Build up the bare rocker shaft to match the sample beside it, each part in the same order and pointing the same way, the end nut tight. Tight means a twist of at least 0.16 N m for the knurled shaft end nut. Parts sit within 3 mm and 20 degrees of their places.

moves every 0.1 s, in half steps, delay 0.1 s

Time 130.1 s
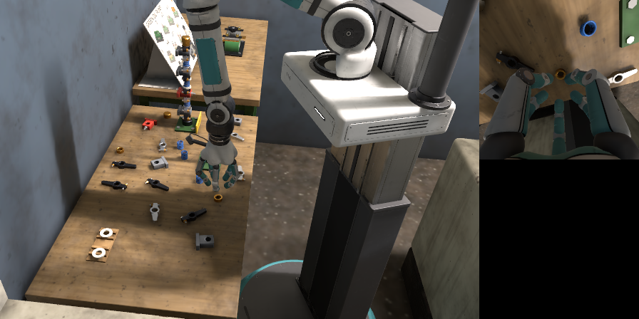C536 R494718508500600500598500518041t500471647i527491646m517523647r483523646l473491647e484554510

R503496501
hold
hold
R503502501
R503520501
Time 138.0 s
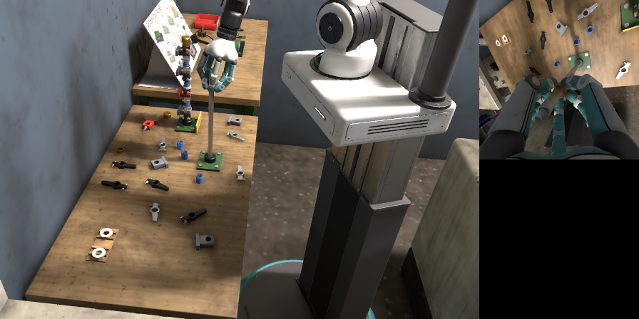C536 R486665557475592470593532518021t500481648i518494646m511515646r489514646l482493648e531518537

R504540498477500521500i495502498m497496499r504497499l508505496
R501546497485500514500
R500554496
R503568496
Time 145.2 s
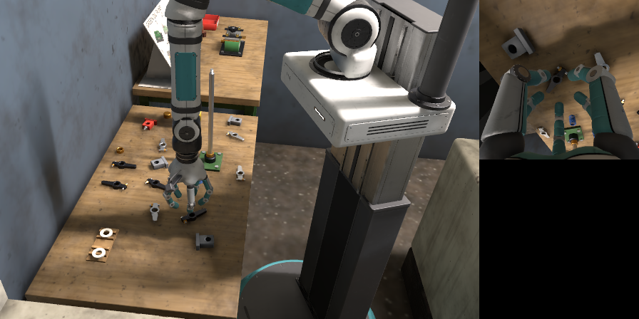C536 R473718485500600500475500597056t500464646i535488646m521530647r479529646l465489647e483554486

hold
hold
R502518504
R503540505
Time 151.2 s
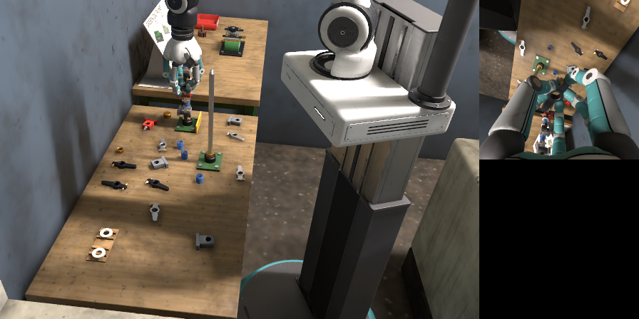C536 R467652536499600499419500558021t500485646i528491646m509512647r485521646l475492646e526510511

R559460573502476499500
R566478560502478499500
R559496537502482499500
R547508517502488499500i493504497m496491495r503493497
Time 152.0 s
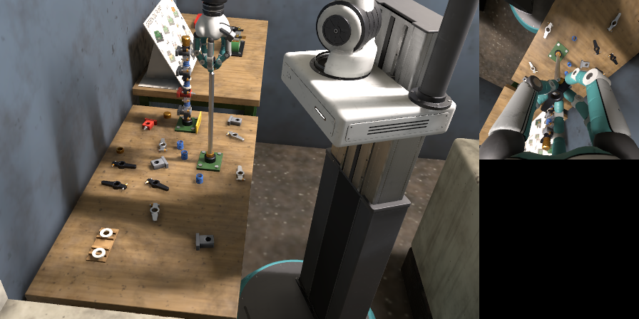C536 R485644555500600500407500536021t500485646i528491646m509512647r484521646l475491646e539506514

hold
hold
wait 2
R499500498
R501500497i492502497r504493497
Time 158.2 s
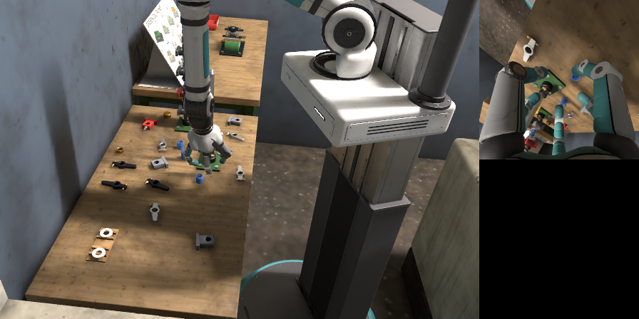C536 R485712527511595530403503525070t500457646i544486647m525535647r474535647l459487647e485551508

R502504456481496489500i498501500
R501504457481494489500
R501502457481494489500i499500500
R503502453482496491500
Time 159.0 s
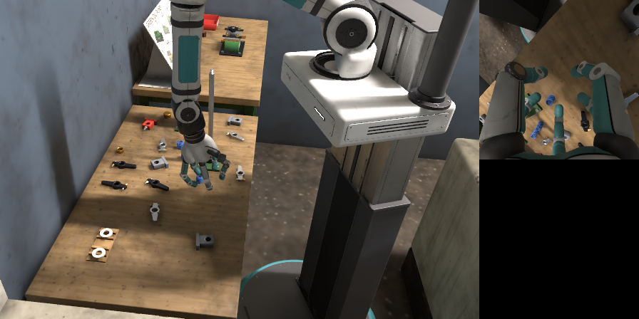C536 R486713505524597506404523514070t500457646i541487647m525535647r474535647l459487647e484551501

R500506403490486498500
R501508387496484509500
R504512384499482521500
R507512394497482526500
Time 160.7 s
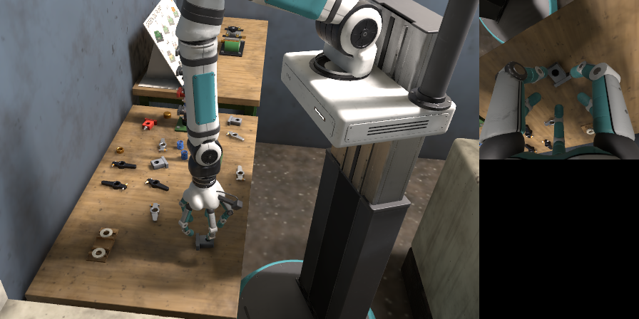C536 R486718461500600500401500490070t500457646i541486647m525535647r474535647l459487647e489553463

hold
hold
hold
R503520501
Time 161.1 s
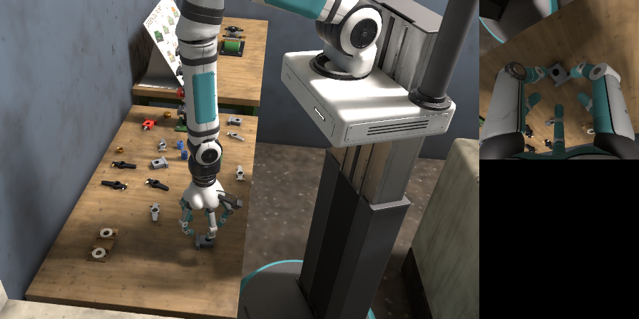C536 R486718462500600500401500490070t500457646i541486647m525535647r474535647l459487647e489553464

R503542501
R502550504
R502548504
R502542504
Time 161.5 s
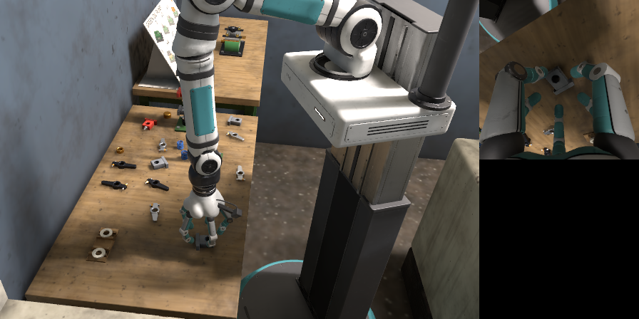C536 R486727462500600500401500490070t500457646i541486647m525535647r474535647l459487647e487561462

R502534504
R502522504
R502512504
R501504502
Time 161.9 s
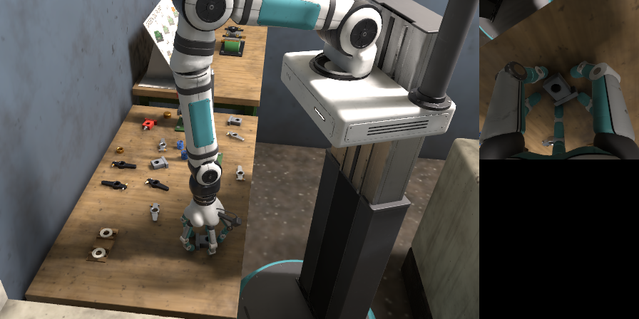C536 R486733462500600500401500490070t500457646i541486647m525535647r474535647l459487647e484569462

hold
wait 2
Rt500503500i497501500m498497500r503497500l504501500
Rt500505500i495502500m497496500r504496500l505501500
Rm497496500r504496500l505501500
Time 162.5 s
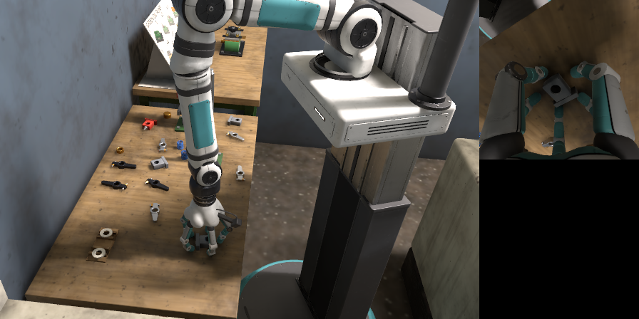C536 R486734462500600500401500490068t500458646i541487647m525534647r475534647l460487647e484569462

Rt500505500i495502500m497496500r503495500l505502500
Rt500504500i495502500m497496500r503495500l505502500
Rt500505500i495501500m497496500r503495500l505502500
Rt500505500i495501500m497496500r503495500l505501500
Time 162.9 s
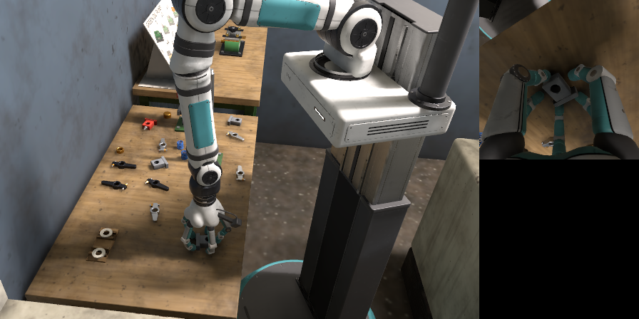C536 R486734462500600500401500490055t500464646i535489647m521530647r479529647l466489647e484569462

Rt500499500i495501500m501500500r500499499l505501500
Ri495502500m501500500l505502500
Ri495502500l505502500
Ri495502500l505502500
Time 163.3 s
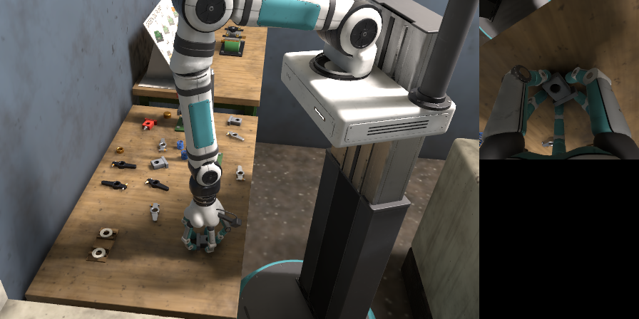C536 R486734462500600500401500490054t500464647i529490647m521529647r480528647l472491647e484569462

Ri495502500l505502500
Ri495502500l505502500
Ri499500500l505502500
Rl506502500
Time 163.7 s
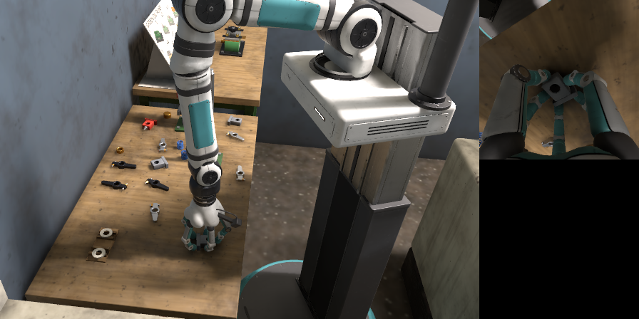C536 R486734462500600500401500490055t500463647i524492647m521529647r480528647l478493647e484569462

Rt500503499i494502498m497496499r503497499l505501498
Rt500508497i487504494m493490496r507491496l510503494
Rt500512496i482506491m489485493r510486494l516505490
Rt500512496i482506491m490486493r509486494l517505490
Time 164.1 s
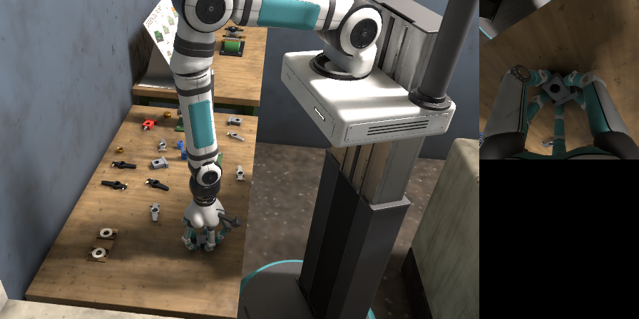C536 R486734462500600500401500490050t500465646i523493647m519527646r482526646l480494647e484569462

Rm492487494r507487494
Ri482505491
Rm494487495
Rr505487495
R501492502t500510497i484504492m496488496r504489496l513503493
R501478502t500509497i486504493m497490496r503490496l512503494
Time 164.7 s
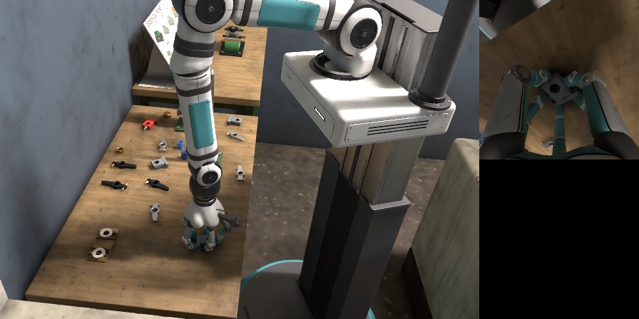C536 R486734462500600500401500490048t500465646i523493647m517526646r483526646l480494646e484569462

R496458506t500508497i487503494m498490497r502491497l511503495
R491436513m499491497r501491497l510503495
R484418526t500508497i488503494r501492497
R475406539500502500500t500507497m500492497l509502495
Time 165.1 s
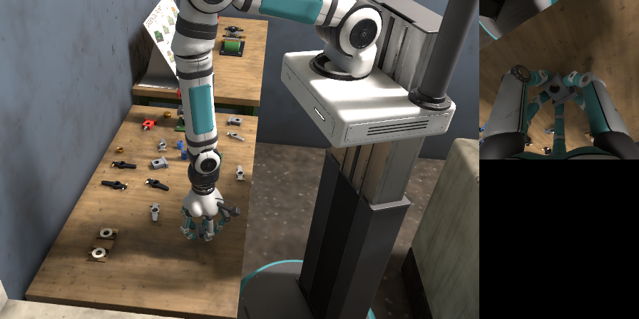C536 R485723464500600500401500490049t500465646i523492647m518526646r482525646l480494647e486561464

R468400552500504500500i489503495m500492498r500492498
R465398560500504500500t500507498r500493498
R465400565499504498500m501493498l509503496
R467402568499504498500
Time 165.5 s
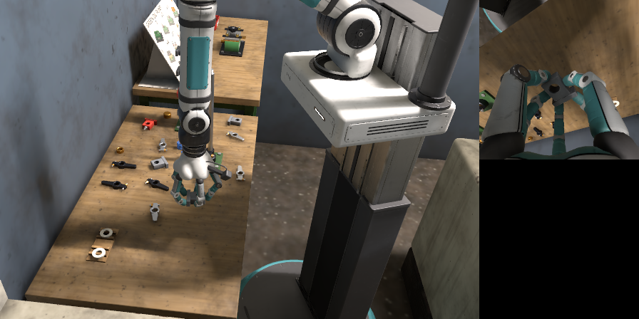C536 R477702475500600500400500492049t500464646i523492647m518526646r482525646l479493646e492541477

R471406571502506499500r500493498
R474410573
R477412579502504499500m502493498r499493498
R481412581500504500500
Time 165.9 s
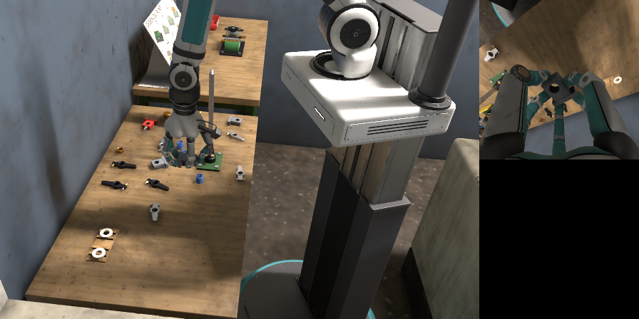C536 R471681491500600500400500495050t500464646i523492647m518526646r482525646l479493647e503524491

R485416586500506500500
R488422591502506499500
R490424595502504499500
R495426597502504499500
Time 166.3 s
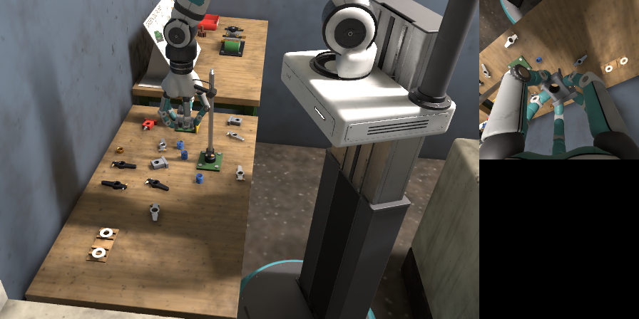C536 R468663510500600499400500499050t500464646i523492647m518526646r481525646l479493647e517514501

R502430602502506499500
R506434605
R517442608502504499500
R527452612503506501500
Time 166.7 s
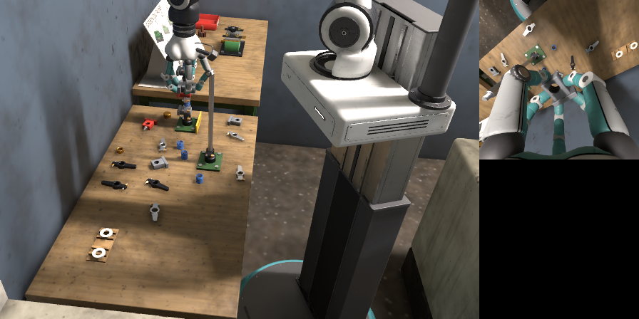C536 R468648532500600499400500502050t500464646i523492647m518526646r481525646l479493647e528508508

R540466605
R549482592502504499500
R549496570
R539508545502502499500i489502495m502493499r500493498
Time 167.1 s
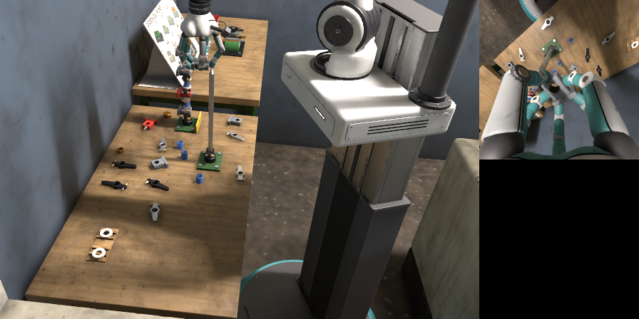C536 R478642553500600500400500506050t500464646i523492647m518526646r481525646l479493647e536507513

R525510523502502499500
R513506507
R507502501
hold
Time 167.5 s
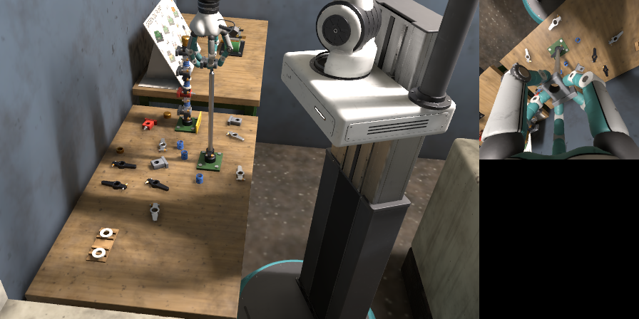C536 R482644558500600500400500507050t500464646i523492647m519526646r481525646l479493647e537507516

hold
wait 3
R500498496
hold
hold
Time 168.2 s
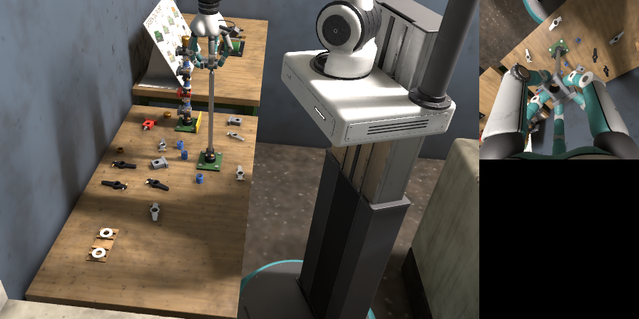C536 R482644558500600500400500507050t500464646i523492647m519526646r481525646l479493647e537507516

hold
R502508499i489502495m502494498r500494498l507501497
R502514499m502495499r500495499
R502518499t500506498i490502496l506501498
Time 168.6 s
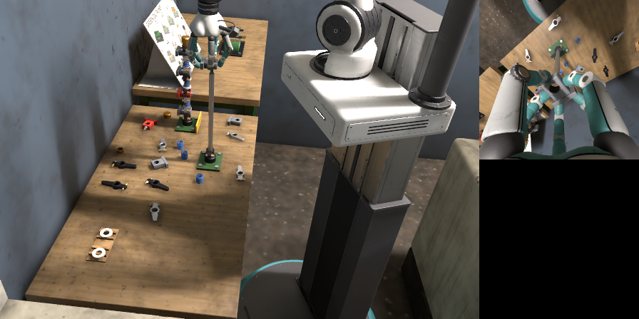C536 R482645557500600500400500507050t500464646i523492647m519526646r481525646l479493647e537507516

R502518499
R502518499l507502497
R502520499i491502496
R502532499m501496499r500495499
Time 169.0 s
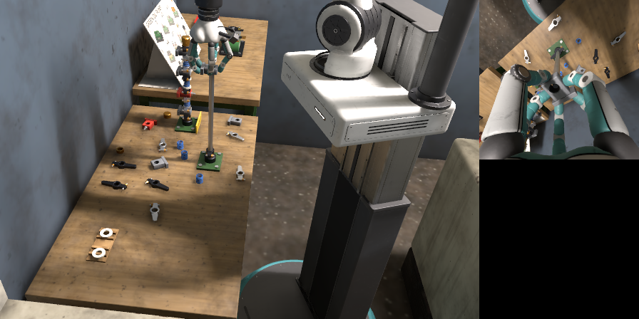C536 R482649557500600500400500507050t500464646i523492647m519526646r481526646l479493647e534508518

R502544499502500499500
R502544499508500489500
R501538497518500478500
R500536496522500473500
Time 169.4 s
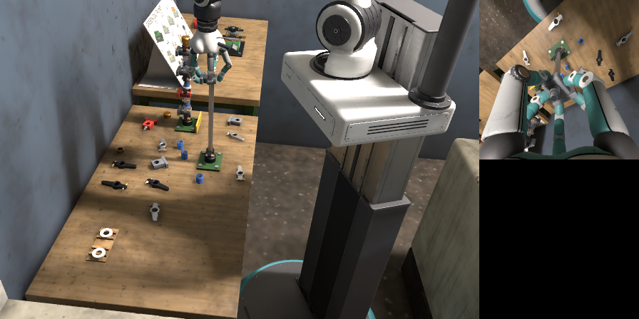C536 R482658557504600503400503507051t500465646i523493647m519527646r481526646l479494647e528512521

R498536496525500474500
R498538496525500474500i492500497r500495498l506501497
R499542498526500471500
R499544498526500471500
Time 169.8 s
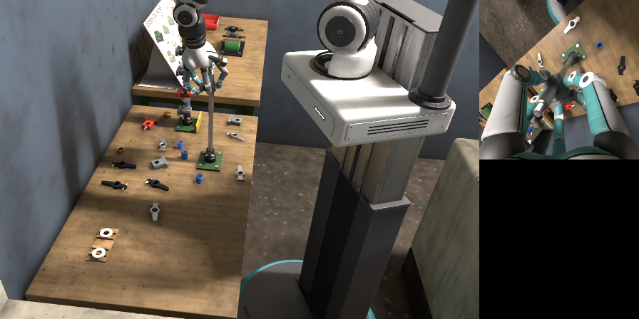C536 R482665557523595519403521509051t500464647i522493646m519527646r480525646l478493647e516519520

R500542500523500475500
R499546503514500484500i493498498m500498500
R499558503i494497499m496498499r503497499
R498572501l509503496
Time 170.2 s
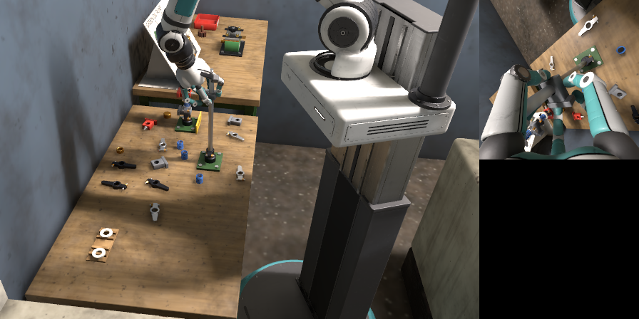C536 R482674557539586533408536514050t500464647i522494646m520523645r479525645l477492647e502530519

R498582501
R501588502501498502500
R501588502
R502588499
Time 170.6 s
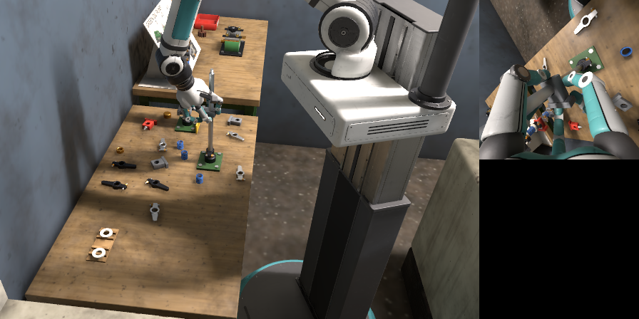C536 R482691557539586534408537514047t500463647i522492647m516522645r481525645l478492647e493544522

R502586499
R502578499i495500498r500497500l507502498
R502566499
R502548499l508502497
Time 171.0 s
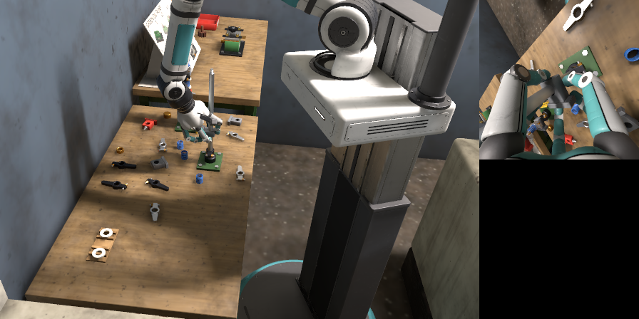C536 R482710557539586534408537514047t500463647i521492646m516522645r481525645l478493647e486559525

R502530499t500505499i496500499r500498500l506502497
Rt500502500i499500500r500499500l502501499
Rt500499500i501500500r500500499l499500500
R503498501i501499500m501501500r500501500
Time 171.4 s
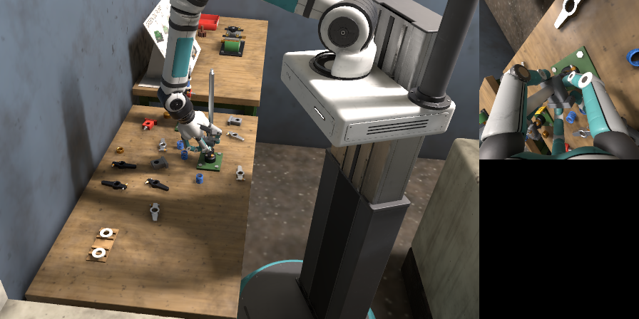C536 R482718557539586534408536514048t500463647i522492647m516522645r481525646l478493648e484566525

R503500501t500499500r499501500l499500500
Ri501499499m501502500r499501500
Rt500497499i503499499m502503500r498503500l497499499
Rt500493499i509497499m505507501r496506500l493497499
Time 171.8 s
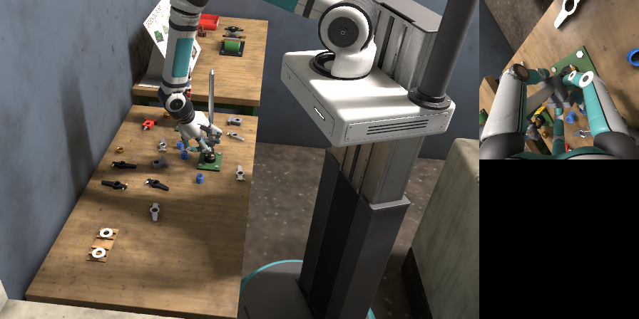C536 R482718557539586534408536514051t500461647i523492646m517523645r480527646l476492648e484566526

Rt500493500i515495500m506509502r495507501l488496500
Rt500496500i519494500m505508502l487496500
Rt500500501i511497500m504506501r499503501l490497500
Rt500502500i504499500m503504500
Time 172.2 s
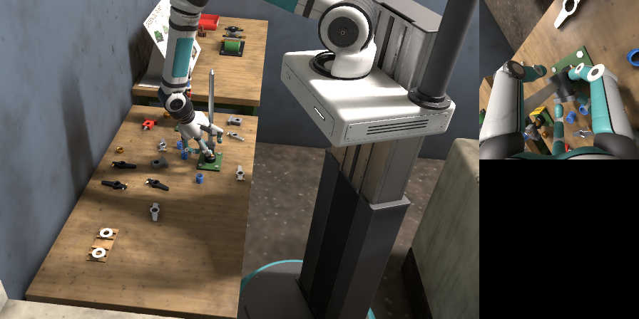C536 R482718557539586534408536514069t500454647i540487646m523532647r475533646l464488647e484566526

R500492496t500503500i499501500m501502500
R496482493t500503500
R489468488t500502500m500499500
R483456480
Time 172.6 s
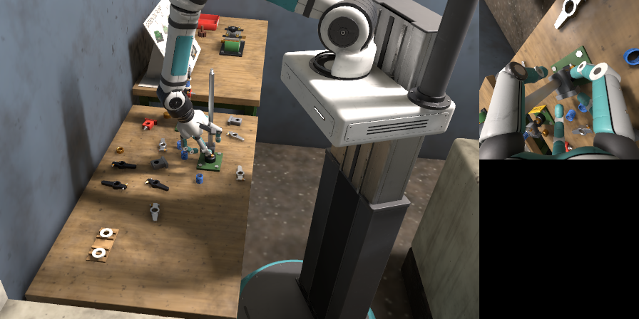C536 R481715556539586534408536513069t500457647i541487646m525535647r476534647l460487647e485565525

R479454454496502504500m500499500
R475460429489506510500t500502500m499499500r501499500l502501500
R482474406480510519500t500506500i496501501m497496500r503496500l505502500
R490488391473512527500t500505500m497496500r503496500
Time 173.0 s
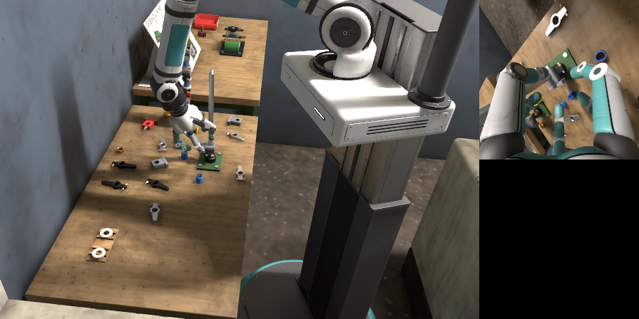C536 R475707544535589528406532514066t500459647i540487646m525534647r476534647l461488647e486556518

R510506387471512531500i496501500m497497500
R529518393472514528500t500503499i496501499m498497499r502497499l505501499
R537518432479512520500t500501500i498501500m499499500r500499500l500500499
R537514475486506512500
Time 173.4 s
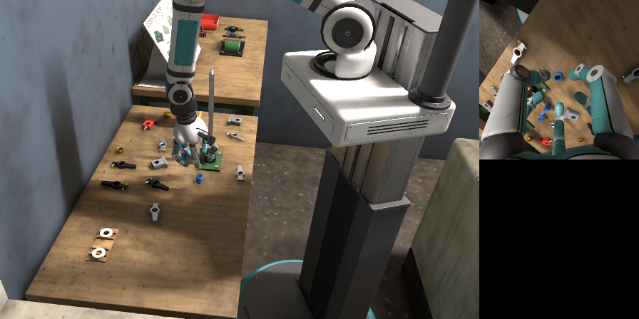C536 R478709521517598508403516519056t500464646i536488646m522529646r479530646l467489647e488548512

R536512495490504507500t500499500
R535510498492504506500
R535510498495504507500
R534510496495504507500
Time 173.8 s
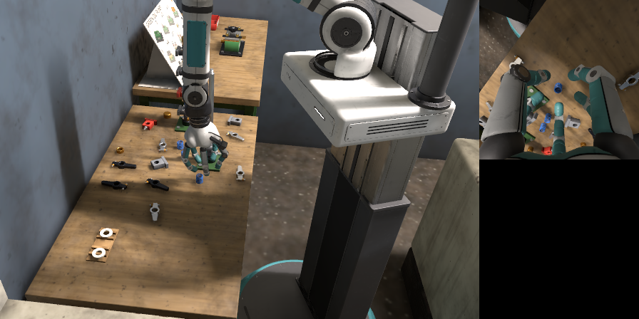C536 R485711519512599501403511521057t500464646i535489647m521530647r478530647l465489646e488548515

R545514504494506505500
R571520534496508506500
R591524559499512507500
R589520569505512509500
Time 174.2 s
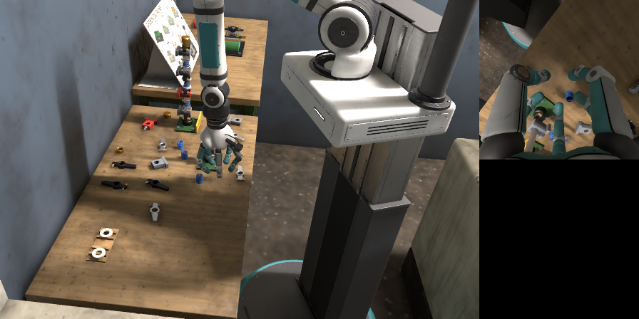C536 R497715523506600497404507526057t500463646i535489647m521530647r478530647l465489646e490550523

R571514565505508509500
R549508549504506507500
R530502532504504504500
R515498517
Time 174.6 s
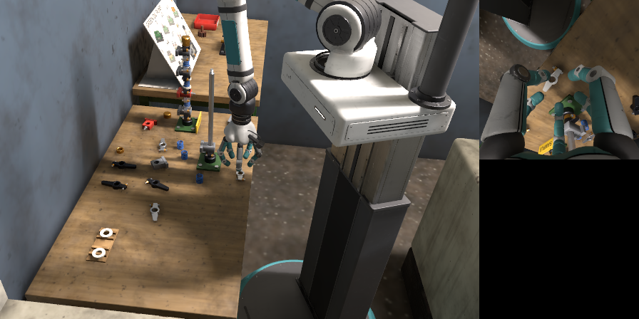C536 R510718536500600499405501532057t500463646i535489647m521530647r478530647l465489646e499555543

hold
hold
R502520499500502500500
R503542501
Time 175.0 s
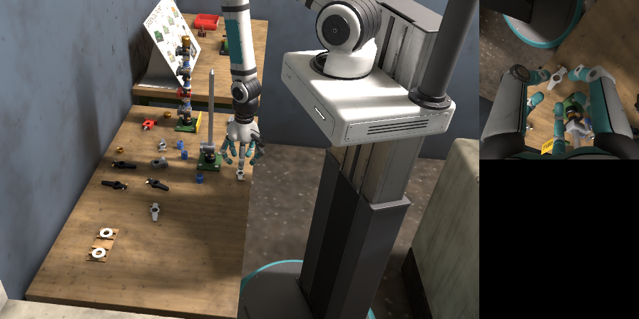C536 R511719537500600500405500532057t500463646i535489647m521530647r478530647l465489646e500555546

R504550500
R503548501
R502544499
R502536499
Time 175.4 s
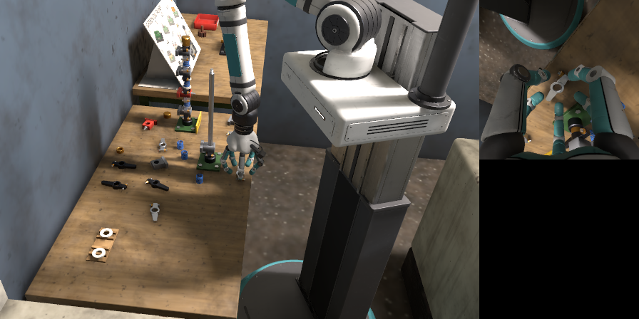C536 R512730538500600500406500533057t500463646i535489647m521530647r478530647l465489646e498565549

R502524499
R502514499
R502506499
hold
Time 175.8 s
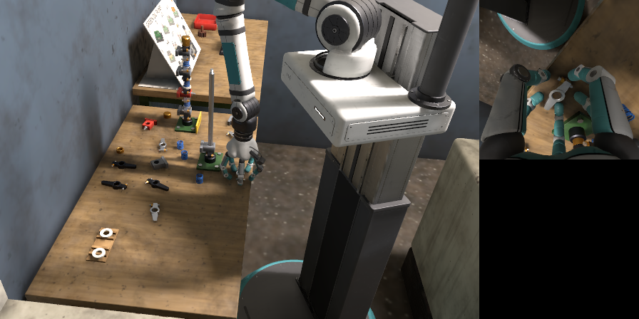C536 R512734537500600500406500533057t500463646i535489647m521529647r478530647l465489646e497572550

hold
Rt500503500i496501500m498497500r502497500l502501500
Rt500504500i495501500m497496500r503496500l504501500
Rt500504500i495501500m497496500
Rt500504500i495501500m497496500r503496500l504501500
Rt500504500i495502500m497496500r503496500l504501500
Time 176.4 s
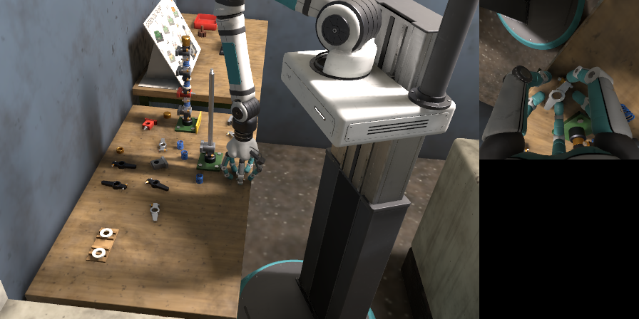C536 R512734537500600500406500533049t500467646i532490647m519526647r480527647l468490646e497572550

Rt500504500i495502500m497496500r503496500
Rt500504500i499500500m497496500r503496500l504501501
Rt500504500m497496500r503496500l504501500
Rt500504500m497496500r500500499l504501500
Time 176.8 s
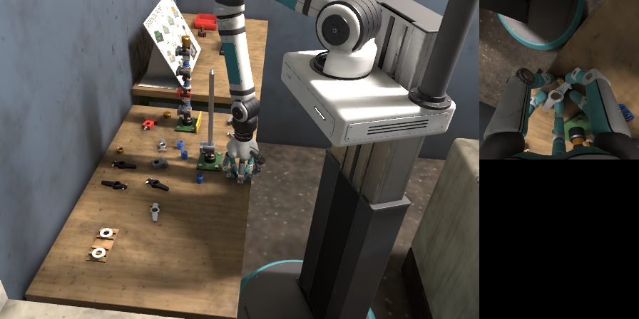C536 R512734537500600500406500533039t500472646i529491647m516522647r483523647l472491646e497572550

Rt500504500m497496500r500501500l505502500
Rt500504500m497496500l502501500
Rt500504500m497496500l499500500
Rt500504500m497496500l499500500
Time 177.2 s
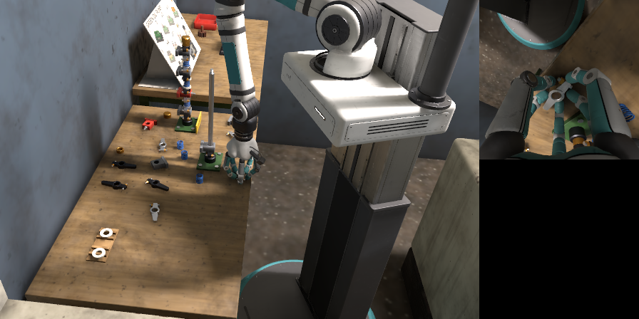C536 R512734538500600500406500533032t500477646i530491647m512517647r484523647l475492647e497572550

Rt500504500m497496500
Rt500504500m497496500
Rt500504500
Rt500504501m500500499
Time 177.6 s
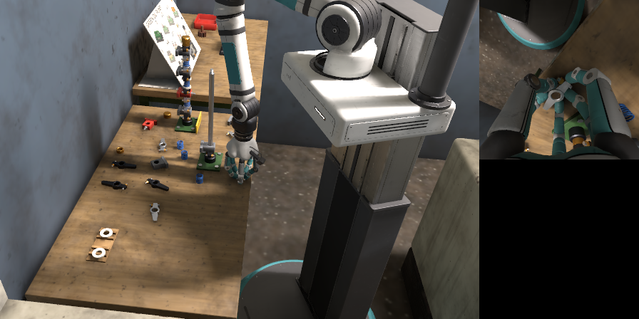C536 R512734537500600500406500533026t500482646i530490647m510513647r483524647l474491647e497572550

Rt500501500i499501499m499498499r500499499l501501499
R502502499t500503497i493502497m496494496r503494497l507502497
Rt500506496i488504495m492488493r507490495l512504495
Rt500509494i486505494m490486491r508488494l514505493
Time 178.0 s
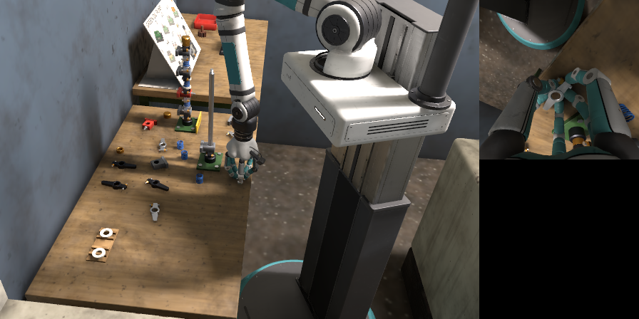C536 R512734537500600500406500533022t500484646i528491646m509513646r484522646l475492646e497572550

Rt500508495m491488492r508490495l514505494
Ri488505495
Rt500508496l513505494
Rm492488493
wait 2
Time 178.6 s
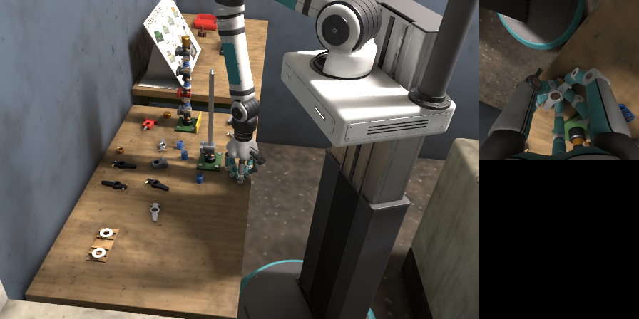C536 R512734537500600500406500533021t500485645i527491646m508512646r485521646l475492646e497572550

hold
hold
hold
R502486499t500507497i489505496m493489493r506492496l512505495
R501470497t500506497i490504496m494490494l511505495
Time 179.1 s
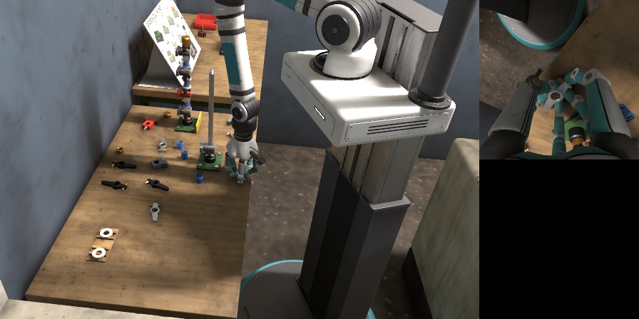C536 R512734537500600500406500533021t500485646i528491646m508512647r485521646l475492646e497572550

R496446496r505493497l510505496
R487422493i491504496
R476400488m494491494l510504496
R468388480
